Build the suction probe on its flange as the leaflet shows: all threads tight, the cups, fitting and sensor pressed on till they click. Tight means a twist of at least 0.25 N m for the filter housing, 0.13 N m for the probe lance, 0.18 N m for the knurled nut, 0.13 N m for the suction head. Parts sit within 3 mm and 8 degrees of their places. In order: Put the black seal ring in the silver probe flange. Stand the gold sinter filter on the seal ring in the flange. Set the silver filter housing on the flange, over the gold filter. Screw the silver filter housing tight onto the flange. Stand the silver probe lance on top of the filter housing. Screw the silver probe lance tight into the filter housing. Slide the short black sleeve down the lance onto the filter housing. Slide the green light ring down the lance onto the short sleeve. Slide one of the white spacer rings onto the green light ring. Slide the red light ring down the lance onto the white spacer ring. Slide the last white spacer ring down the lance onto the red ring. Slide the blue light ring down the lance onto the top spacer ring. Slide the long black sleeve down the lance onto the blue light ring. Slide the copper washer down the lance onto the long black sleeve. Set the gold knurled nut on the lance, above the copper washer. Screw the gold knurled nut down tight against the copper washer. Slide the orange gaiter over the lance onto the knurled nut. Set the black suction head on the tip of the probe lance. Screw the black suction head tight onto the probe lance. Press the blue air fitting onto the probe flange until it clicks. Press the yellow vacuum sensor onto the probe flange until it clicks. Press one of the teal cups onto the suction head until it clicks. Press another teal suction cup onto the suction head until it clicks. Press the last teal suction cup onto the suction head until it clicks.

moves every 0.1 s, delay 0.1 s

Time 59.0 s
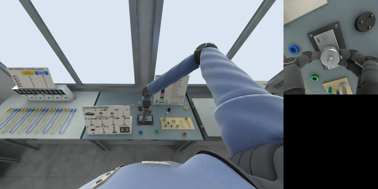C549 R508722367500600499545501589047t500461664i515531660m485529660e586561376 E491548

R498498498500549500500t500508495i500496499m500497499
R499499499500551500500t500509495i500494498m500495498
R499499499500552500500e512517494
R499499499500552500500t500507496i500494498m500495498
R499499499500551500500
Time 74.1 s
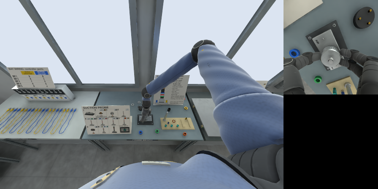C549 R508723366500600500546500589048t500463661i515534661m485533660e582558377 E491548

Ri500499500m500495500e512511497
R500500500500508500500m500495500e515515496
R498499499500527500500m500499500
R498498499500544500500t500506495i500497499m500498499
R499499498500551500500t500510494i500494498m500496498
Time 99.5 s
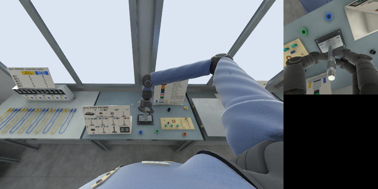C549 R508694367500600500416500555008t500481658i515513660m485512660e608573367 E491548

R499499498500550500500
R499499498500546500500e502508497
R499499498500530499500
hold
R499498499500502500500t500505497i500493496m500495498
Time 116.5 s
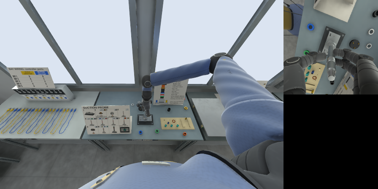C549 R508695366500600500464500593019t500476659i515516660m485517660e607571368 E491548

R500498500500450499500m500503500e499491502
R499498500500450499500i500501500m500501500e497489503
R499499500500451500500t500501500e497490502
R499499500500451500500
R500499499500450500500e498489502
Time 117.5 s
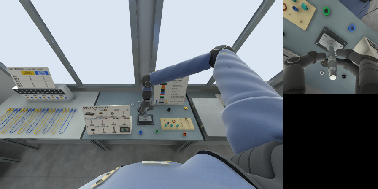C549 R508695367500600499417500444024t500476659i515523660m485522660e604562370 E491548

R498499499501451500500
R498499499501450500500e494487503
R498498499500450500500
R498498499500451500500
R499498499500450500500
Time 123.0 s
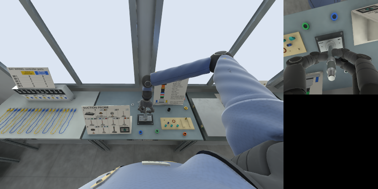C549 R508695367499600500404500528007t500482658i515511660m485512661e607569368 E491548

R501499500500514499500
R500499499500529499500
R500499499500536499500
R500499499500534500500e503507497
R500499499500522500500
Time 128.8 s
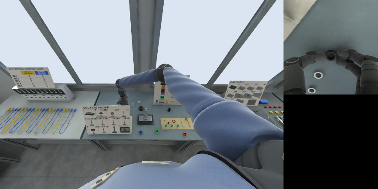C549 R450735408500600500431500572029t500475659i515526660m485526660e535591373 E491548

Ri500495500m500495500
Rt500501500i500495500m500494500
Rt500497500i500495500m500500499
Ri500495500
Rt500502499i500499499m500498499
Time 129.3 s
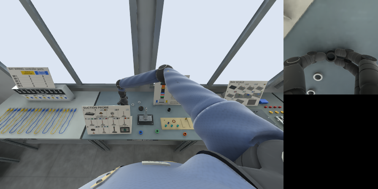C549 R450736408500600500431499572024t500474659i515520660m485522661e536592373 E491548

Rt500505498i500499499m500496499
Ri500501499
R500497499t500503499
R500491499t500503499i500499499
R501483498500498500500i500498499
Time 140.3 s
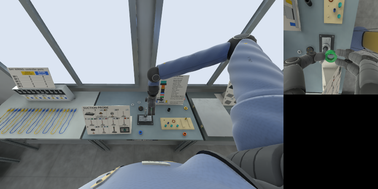C549 R516672359499600500497500400027t500474658i515522660m485523660e616548365 E491548

R481475516e480467506
R484487513
R487498509
R493502505
hold
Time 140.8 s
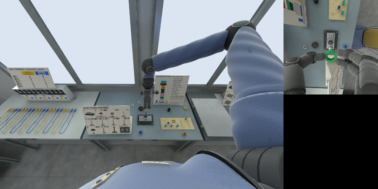C549 R508664367500600500497500400027t500474658i515522660m485523660e607537369 E491548

hold
hold
hold
hold
R499508498
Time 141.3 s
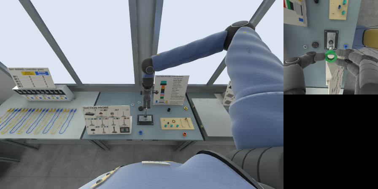C549 R508664367500600500497500400027t500474658i515522660m485523660e606537369 E491548

R499518497501500500500
R499525497
R498526497501499501500e501518501
R498527497
R499527498
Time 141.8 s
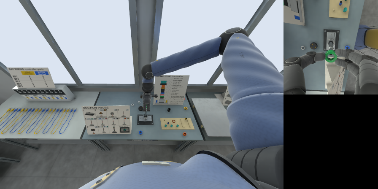C549 R508675366499600501497501400027t500474658i515522660m485523660e605543370 E491548

R499527499501501500500
R499527499
R500528498
R500527499e499518500
R500526498e499517500
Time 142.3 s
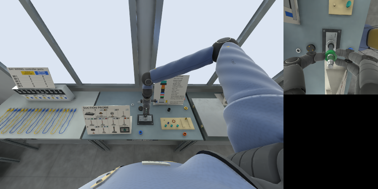C549 R508690366499600501497501400026t500474658i515522660m485523660e603554371 E491548

R499524498e498516500
R499520498
R499514498
R499507498
hold
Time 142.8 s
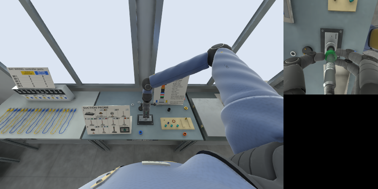C549 R508701366499600501497501400026t500474658i515522659m485523660e601561371 E491548

hold
R499499499500501500500t500504498i500497499m500496498
R499499499500502500500t500502500i500499500m500499500
R499498499500503500500t500499500i500501500m500501500
R499497499500504500500t500498500i500502500m500502500
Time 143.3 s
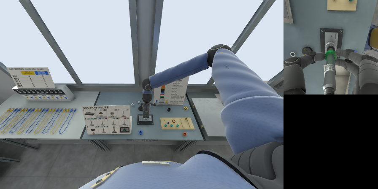C549 R508701366499600501495501400027t500473659i515522660m485524660e601562371 E491548

R499491498t500497500i500504500m500503500
R499482498t500496500i500505500m500504500
R499473499t500496500i500506500m500505500
R499467499t500498500
R500458499e508473498
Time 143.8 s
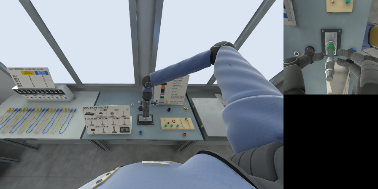C549 R508693366499600502492501400038t500468659i515528660m485529660e603558371 E491548

R498453500e505467498
R489456501
R477467504t500501500m500499500
R466488512500499499500
R462508520
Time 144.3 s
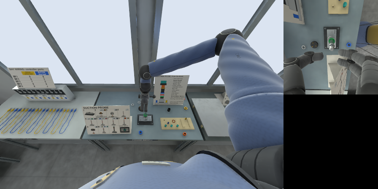C549 R502674368499600502492502400039t500469659i515529660m485530660e601545372 E491548

R466525527499499499500
R474532530500499500500e472520508
R480536531500499500500
R481536533501499500500
R483537533501499500500
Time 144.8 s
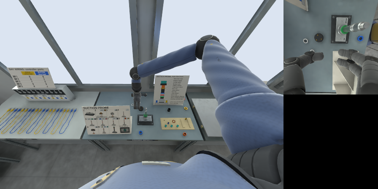C549 R487689383500600500494500400038t500469659i515529660m485529660e584553377 E491548

R483537533501499501500
R482537533501499501500
R482537534501498500500e470525502
R481536534e468523501
R482533531e468523500
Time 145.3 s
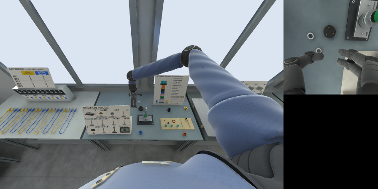C549 R478709401501600499496499400038t500469659i515529660m485529660e569565378 E491548

R485528527
R487524522
R490518516
R493514510
R497507505
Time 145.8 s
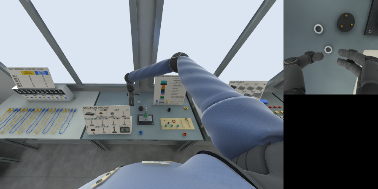C549 R472722413501600499496499400038t500469659i515529660m485529660e555575378 E491548

hold
R500499499501499500500
hold
hold
hold
R500507501
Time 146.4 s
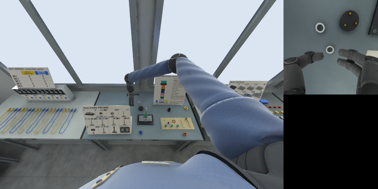C549 R471724415500600500497500400038t500469659i515529660m485529660e553577378 E491548

R501517502
R501523501
R500522501t500504500i500496500m500496500
R499518500t500505500i500495500m500495500
R499512498m500495500
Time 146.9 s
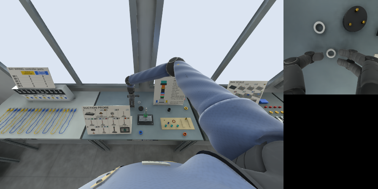C549 R472732416500600500497500400037t500470659i515529660m485528660e551583376 E491548

R499504499t500503500i500495500m500495500
Rt500503500i500495500m500495500
Ri500495500m500495500
Rt500503500i500495500m500495500
R499499499t500504500i500495500m500495500
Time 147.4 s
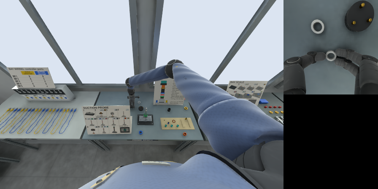C549 R472736416500600500497500400023t500475659i515521660m485521660e550585376 E491548

Rt500499500m500500499
Rt500501498i500499499m500498498
Rt500503497i500498498m500497498
hold
hold
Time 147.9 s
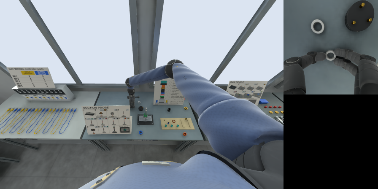C549 R472736416500600500497500400021t500476658i515519660m485519660e550585376 E491548

R500492499t500504499i500497499m500496499
R500484498
R504476493
R509471487i500496498e518480504
R515466481t500505498e526476504
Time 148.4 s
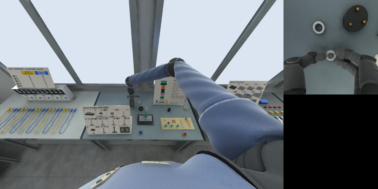C549 R472730415500600500497500400021t500476658i515519660m485519660e553582376 E491548

R516462477i500495498m500495498e529475503
R518459475e531474502
R519456474e531471501
R519456473
R518456473
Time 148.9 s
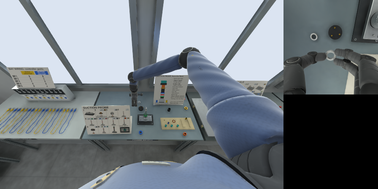C549 R482708402500600501497501400021t500476658i515519660m485519661e573563378 E491548

R519456473
R519456473
R519456472498501499500
R519456472e525471494
R519457472e525471493
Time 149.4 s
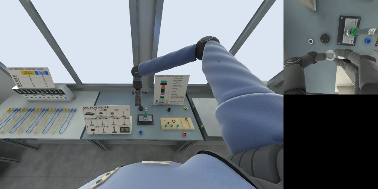C549 R491688390500600501497501400021t500476658i515519660m485519661e586552376 E491548

R519459472499500499500e524474492
R519461471e525477491
R519464471e526479490
R518472473e524484490
R517480475
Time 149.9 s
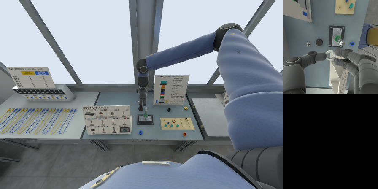C549 R501667376500600501496501400020t500476658i515519660m485519661e599538372 E491548

R514491480
R509500486
R504503492
hold
hold
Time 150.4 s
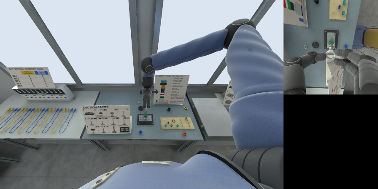C549 R508662367500600500496500400020t500476658i515519660m485519661e606535369 E491548

hold
hold
R499508498499500501500
R499519498498500502500
R499526498498500502500
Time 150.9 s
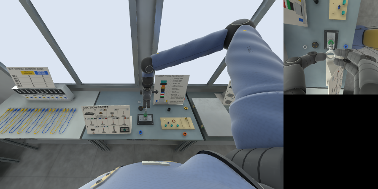C549 R508664367500600500496500400020t500476658i515519660m485519661e606536369 E491548

R499526499498500502500e505520500
R498527498499500502500e504518500
R498527498
R499529497
R500526499
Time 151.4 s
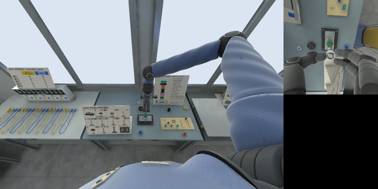C549 R507681366497600496497496400020t500476658i515519660m485519661e606549370 E491548

R500527499t500504499i500494497m500494497
R499527499
R499527498
R499525498e498517500
R499520499e499512500
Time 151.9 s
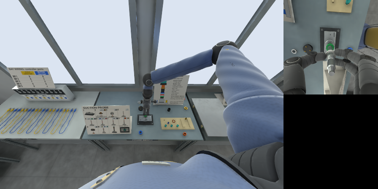C549 R507694366497600496497496400021t500476659i515519660m485519660e605558370 E491548

R500514499t500506498
R500507499
hold
hold
R499499499500502500500t500505497i500496498m500496498
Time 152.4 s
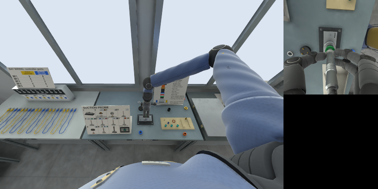C549 R507701366497600497497497400020t500476660i515518659m485518660e604562370 E491548

R499499499500503500500t500502499i500499499m500499499
R499499499500504500500t500499500i500501500m500501500
R499497499500503500500t500497500i500502500m500502500
R499490499500502500500t500496500i500504500m500504500
R499481499t500493500i500508500m500508500
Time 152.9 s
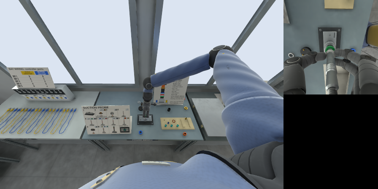C549 R507701366497600497492496400021t500475660i515519659m485519660e604562370 E491548

R499471499t500496499i500508500m500508500
R500464498t500498499e507478498
R500456498t500501499i500503501e506471498
R501451499t500499500i500503501m500503500e510468496
R513458504500499500500t500497500i500504501m500504500e521474490
